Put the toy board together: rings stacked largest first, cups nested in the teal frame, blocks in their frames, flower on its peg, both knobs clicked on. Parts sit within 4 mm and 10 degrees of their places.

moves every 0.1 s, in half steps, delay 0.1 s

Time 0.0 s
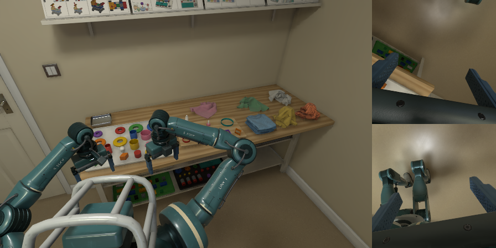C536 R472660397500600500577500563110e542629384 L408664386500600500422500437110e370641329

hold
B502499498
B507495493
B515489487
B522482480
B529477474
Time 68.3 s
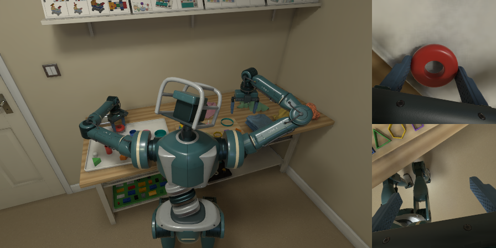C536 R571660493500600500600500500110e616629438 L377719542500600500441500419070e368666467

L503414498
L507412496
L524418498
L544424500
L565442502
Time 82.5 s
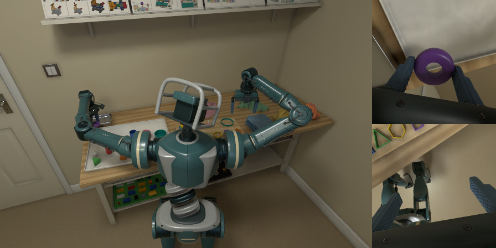C536 R571660493500600500600500500110e616629438 L343700532501600501473501404060e366661462

L554438506
L576460508
L586480506
L589492507
L588496505
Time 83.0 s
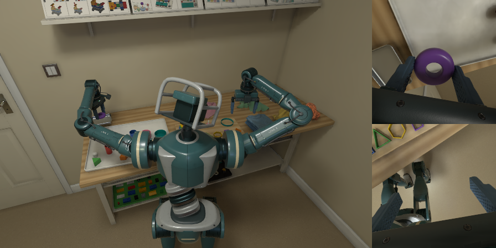C536 R571660493500600500600500500110e616629438 L360690534500600501473501404060e367659463

L588498505
L589500503
L591504502
L591502502e511486515
L590500504
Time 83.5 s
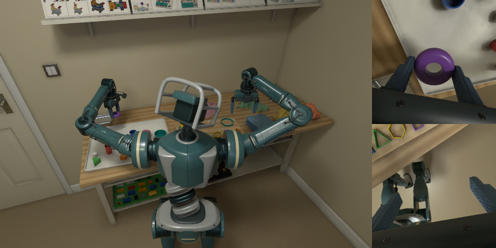C536 R571660493500600500600500500110e616629438 L386690535500600500473500404060e369657465

L587498508
L587498511
L588498510
L592496508
L592494508
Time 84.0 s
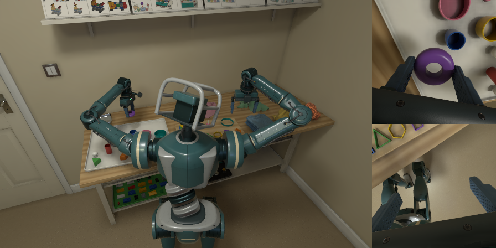C536 R571660493500600500600500500110e616629438 L407689537500600501473501404060e374653474

L593494510e537476541
L591496511
L590500509
L593502505
L595500501
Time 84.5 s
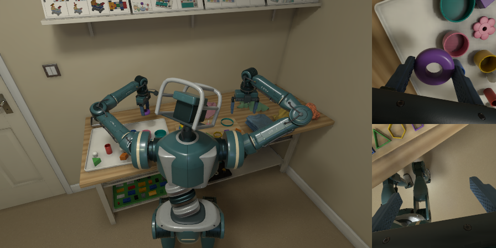C536 R571660493500600500600500500110e616629438 L432689540500600500473500404060e385648485

L591502502e549482539
L585504505
L586502506
L591498506
L590496504
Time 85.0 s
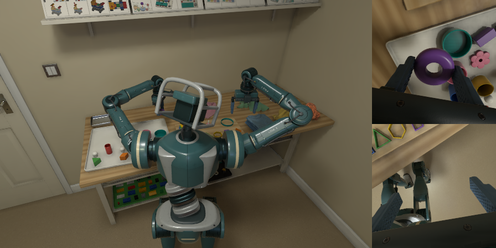C536 R571660493500600500600500500110e616629438 L456689541500600500473500404060e400645496

L588498501e567484529
L586500502
L584500503
L573500503
L559500503
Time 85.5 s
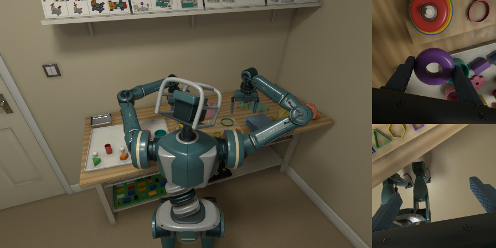C536 R572660493500600500600500500110e616629438 L481689542500600500473500404060e417642503

L552500503
L548502503
L543510503
L536520503
L523526501
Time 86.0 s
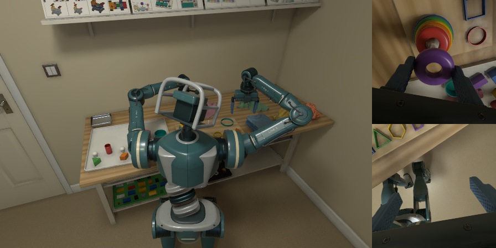C536 R571660493500600500600500500110e616629438 L492690543500600500473500404060e428643506

L509524500
L502514499
hold
hold
L500506500
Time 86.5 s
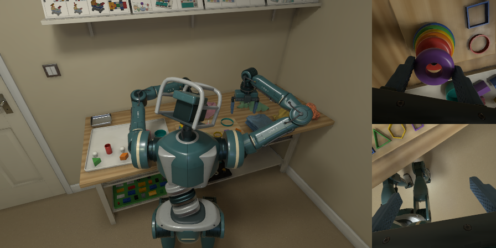C536 R571660493500600500600500500110e616629438 L494694543500600501473501404060e429644506

L500512500
L497516499
L496516500
L498516501
L501516502
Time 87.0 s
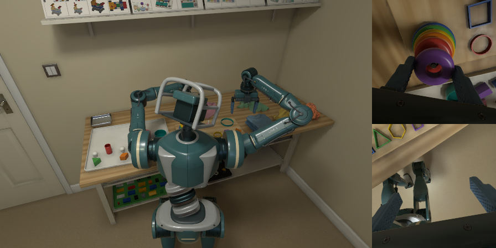C536 R571660493500600500600500500110e616629438 L494698543500600500473501404060e428646507

L501516502
L500516500
L499516498
L499516498
L498514501
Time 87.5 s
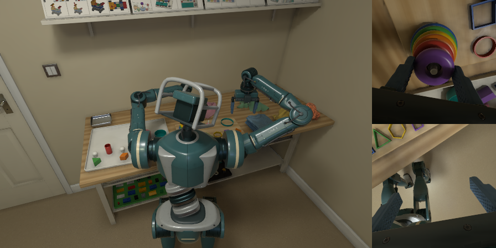C536 R571660493500600500600500500110e616629438 L494702543500600500473501404060e427648508

L499512503
L500508500
hold
hold
hold
L498502501500500500514
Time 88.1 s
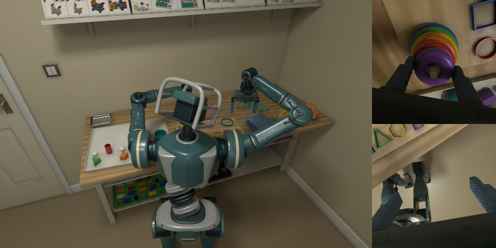C536 R571660493500600500600500500110e616629438 L494704543501600501473501404060e427649508

hold
L500502500
hold
L500498500
L500492500
L500484500e506486494
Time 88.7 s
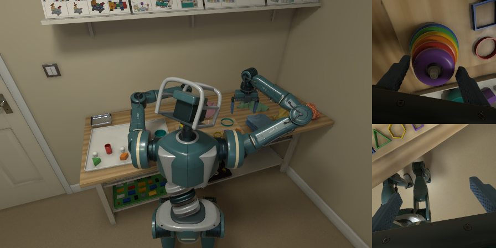C536 R571660493500600500600500500110e616629438 L494704543501600501473501404074e427649508

L503472501
L503460501
L502456499
L499460498
L500476500
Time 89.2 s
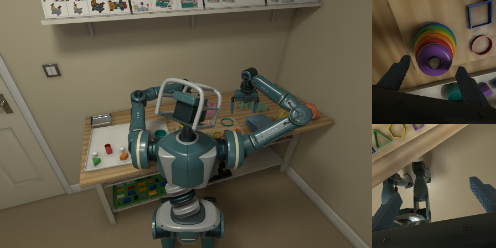C536 R571660493500600500600500500110e616630438 L494694543501600501473501404074e429644506

hold
hold
hold
Re504492500 L494500497500496500520e494490501
L485498494500492500500
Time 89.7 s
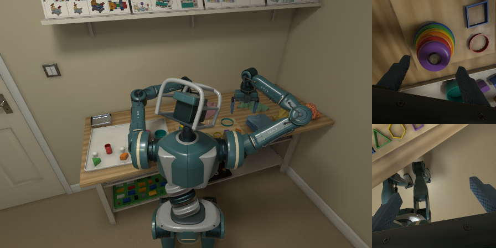C536 R572660493500600500600500500110e616629438 L493693543501600500474501404079e428643506

L477500492500486500500
L472504491498482501500
L465502487500478500500
L456500483500472500500
L450500480500468500500
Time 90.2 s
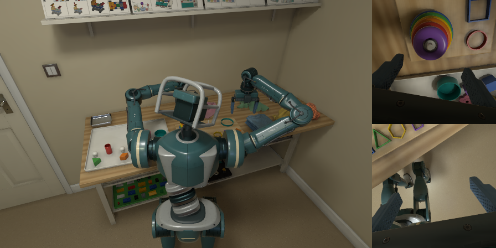C536 R571660493500600500600500500110e617629438 L485693540500600501492501400094e419641504

L447500479500468500500
L448500477498466501500
L448500477498466501500
L448500477500466500500
L448500477500466500500
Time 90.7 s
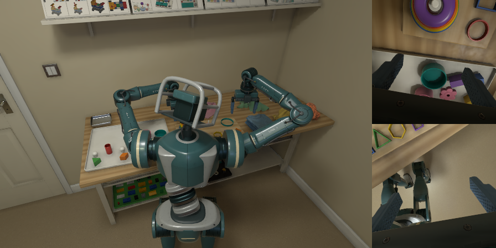C536 R571660493500600500600500500110e617629438 L471693534500600501523501403094e405640498

L447502479498466501500
L448502481498466501500e455494470
L452502481500466500500
L459502484500466500500
L468506488500466500500
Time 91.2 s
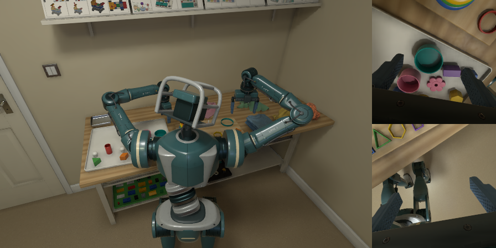C536 R571660493500600500600500500110e617628438 L458694528500600501553500415094e394640490

L472512491498468501500
L471528489498480501500
L468546488500490500500
L475556489
L487554494
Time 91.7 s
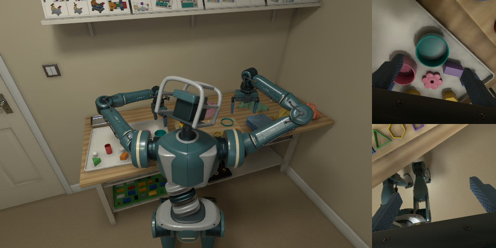C536 R571660493500600500600500500110e617628438 L451703525500600500566500425094e387644486

L496542498
L499530498
L499516498
hold
hold
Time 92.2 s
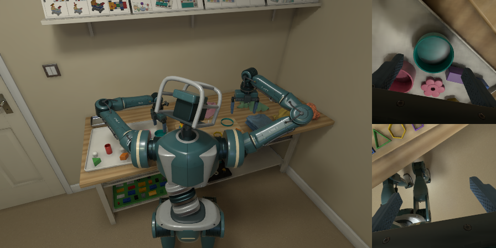C536 R571660493500600500600500500110e617628438 L450710525500600500566500425094e386647487

hold
L500506500e503494501
L498516501
L498530501
L500540500
L498542501
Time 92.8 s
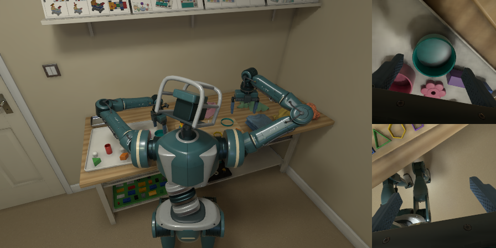C536 R571660493500600500600500500110e617628438 L450715525500600500566500425094e386649488

L498538501
L498530501
L499524498
L500520500
L498518501
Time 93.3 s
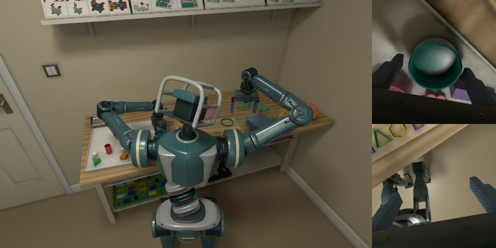C536 R571660493500600500600500500110e617628438 L450723525500600500566500425094e386652489

hold
hold
hold
L500500500500500500496
hold
L500500500500500500496
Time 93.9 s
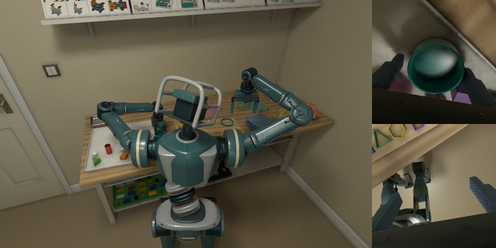C536 R571660493500600500600500500110e617628438 L449725525500600500566500425090e386653489

hold
L500500500500500500496
hold
L500500500500500500496
hold
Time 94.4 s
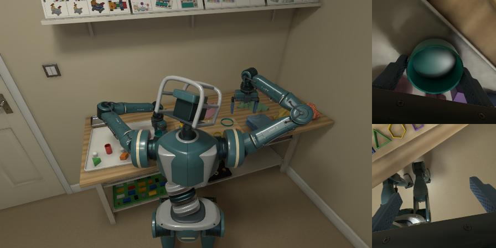C536 R571660493500600500600500500110e617628438 L449725525500600500566500425080e386653489

L500500500500500500496
hold
L500500500500500500496
hold
L500500500500500500505
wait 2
L500492500
L500484500
L502472499
L503462498
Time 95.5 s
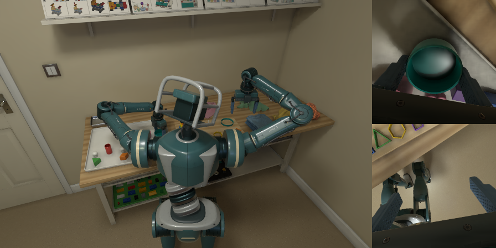C536 R571660493500600500600500500110e617628438 L449722525500600500566500425079e386652488

L506452499
L511444496e509470495
L522440485
L532442475
L541460467
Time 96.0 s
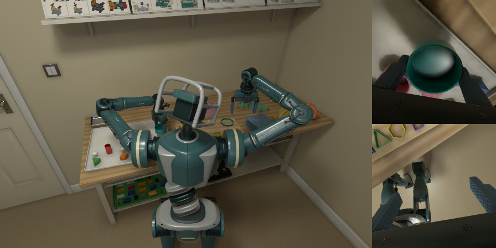C536 R571660493500600500600500500110e617628438 L453708523500600501566500425079e388645487

L547478464
L546490467
L542496472
L532496480500500500500
L523496484
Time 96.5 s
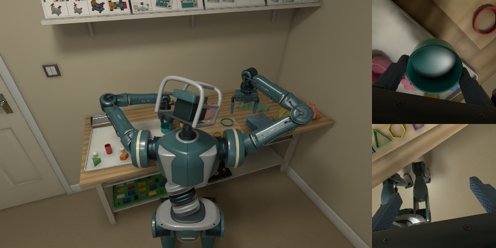C536 R571660493500600500600500500110e617628438 L465704515500600500566500425079e394640491

L513498490
hold
hold
hold
L508498498
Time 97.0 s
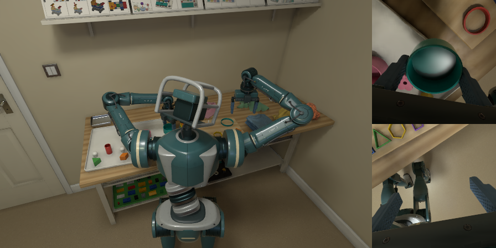C536 R571660493500600500600500500110e617628438 L467703513500600500566500425079e396640492

L517496493e514488501
L525492488
L532490484
L536490482
L536490482
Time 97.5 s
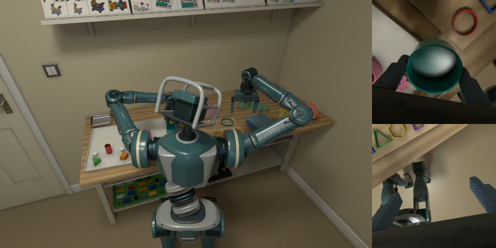C536 R571660493500600500600500500110e617629438 L474701510500600501566501425079e401637493

L523494487
L509498495
hold
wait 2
B500498500
B501494500
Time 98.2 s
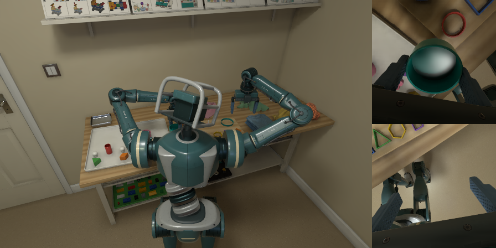C536 R571660493500600500600500500110e617629438 L477700508500600500566500425079e404636494

B502489500
B503485500
B504481500
B505477500
B505473500
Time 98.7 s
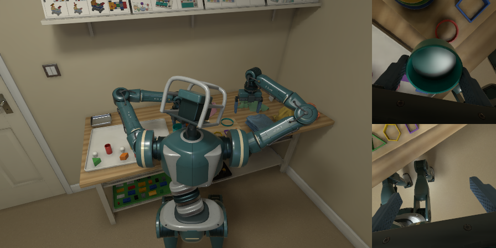C536 R579660494500600500600500500110e625629439 L484700510500600500566500425079e413636496

B506470500
B506468501
B507466501
B507464500
B508463500
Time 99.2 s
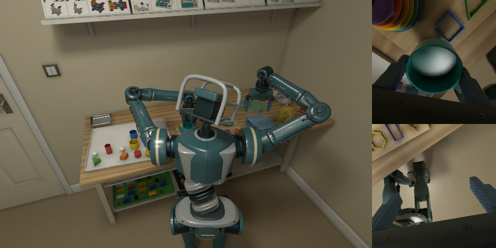C536 R596660498500600500600500500110e643629443 L501700513500600500566500425079e430636499

B508461500
B508461500
B508462500
B508463500
B507464500
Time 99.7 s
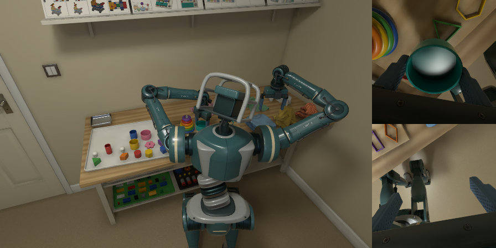C536 R616660502500600500600500500110e664629447 L522700517500600500566501425079e451636503

B506466500
B506468501
B506471501
B506475500
B505478500
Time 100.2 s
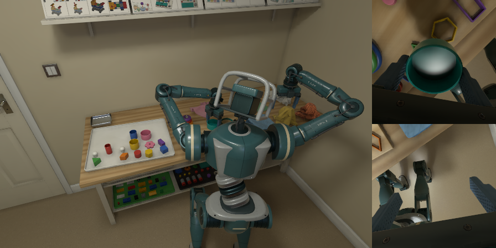C536 R633660505500600500600500500110e680629451 L539700521500600500566501425079e467636506

B503482500
B502486500
B502491500
B502495500
hold
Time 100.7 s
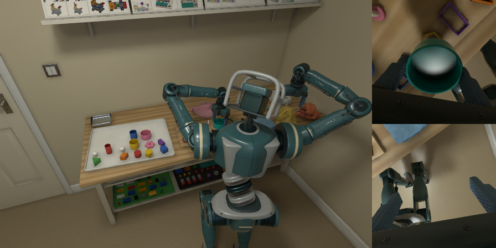C536 R641660507500600500600500500110e687629452 L546700522500600500566501425079e474636508

hold
hold
L504500507
L510500517
L516502528
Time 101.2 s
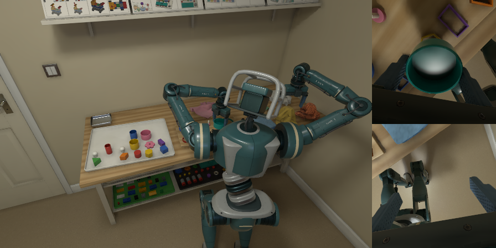C536 R641660507500600500600500500110e687629452 L547700523500600500566500425079e475636509

L522504538
L528504553
L535502565
L538502575
L538502580
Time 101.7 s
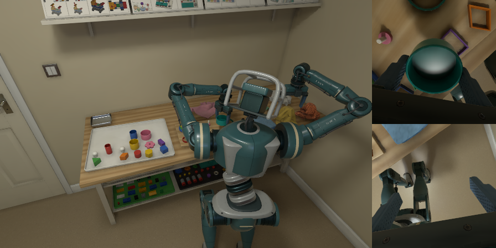C536 R641660507500600500600500500110e687629452 L554701537500600500566500425079e485639515

L538504580
L538508575
L533514566
L526522554
L519530538
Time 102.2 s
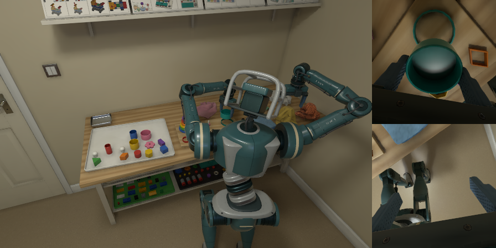C536 R641660507500600500600500500110e687629452 L563704556500600500566500425079e499645521

L514536520
L509536508e512512505
L506536503
L504530502
L500524500
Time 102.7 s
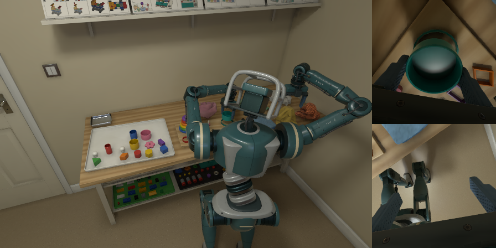C536 R641660507500600500600500500110e687629452 L566713560500600500566501425079e502649522

hold
hold
L500500500
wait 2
L501506502
L503512501
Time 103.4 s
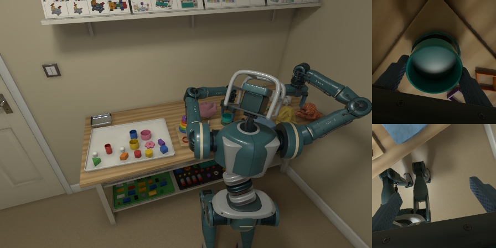C536 R641660507500600500600500500110e687629452 L566715560500600500566500425079e502650523

L503516501
L504516500
L503510501
hold
hold
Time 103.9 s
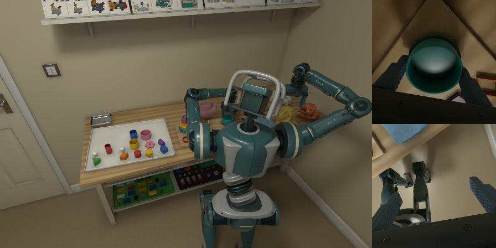C536 R641660507500600500600500500110e687629452 L567719561500600500566501425079e503651523

hold
L501504497
L501508497
L501510497
L499510498
L499510498
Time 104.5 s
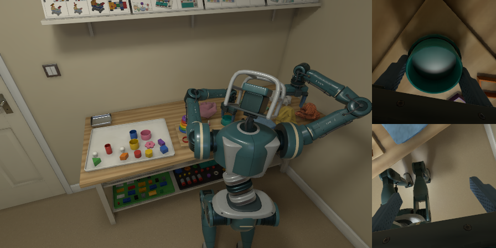C536 R641660507500600500600500500110e687629452 L567720560500600500566501425079e503652523

L497510499
hold
hold
L500504500500500500515
hold
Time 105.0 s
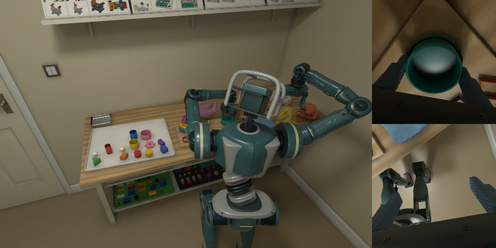C536 R641660507500600500600500500110e687629452 L567722560500600500566500425079e502653524

hold
hold
L500496500
L500490500
L501480497
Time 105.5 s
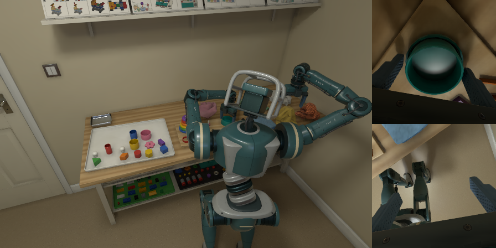C536 R641660507500600500600500500110e687629452 L567722560500600500566500425094e502653523

L501470497
L501462497
L499454498
L500446500
L500450500
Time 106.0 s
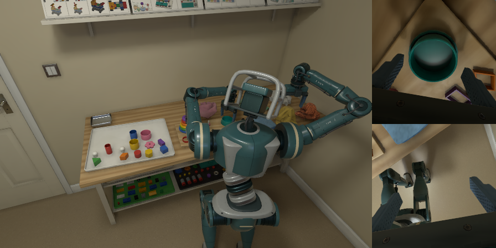C536 R641660507500600500600500500110e687629452 L567712559500600501566500425094e502648522

L500460500
L497478499
hold
L500498500
hold
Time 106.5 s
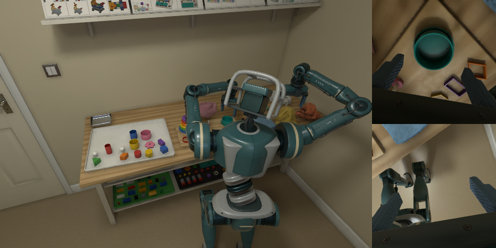C536 R641660507500600500600500500110e687629452 L566705559500600500566500425094e502645521

L500500500500500500496
L490500503
L480500505500500500496
L467498507
L458498510500502500496
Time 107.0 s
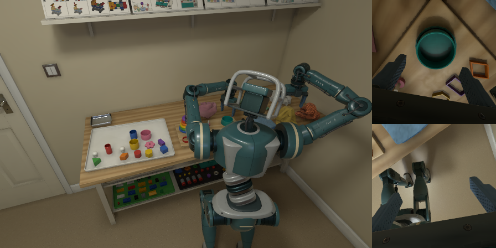C536 R641660507500600500600500500110e687629452 L564705560500600500566500425086e499645521

L445494513
L434492514e455492489
L424492516
L417494515
L411496518
